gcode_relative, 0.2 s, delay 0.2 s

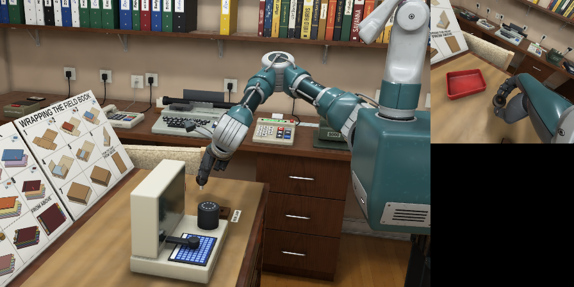R 473 -260 87, 31 -6 -95, 2 -100 7, 27, tips 15 26 124, 25 68 126, 6 67 125, -10 41 57, -21 41 52. Camera 354 914 579, 7 -95 -31, -100 -9 3

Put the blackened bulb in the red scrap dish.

G91 G1 X0.5 Y0.0 Z-0.2 A0.0 B0.0 C0.0 S12.7
M100 (thumb) 0.8 3.7 -1.3
M100 (index) -0.5 -1.5 -0.5
M100 (ring) -0.1 1.0 -0.5
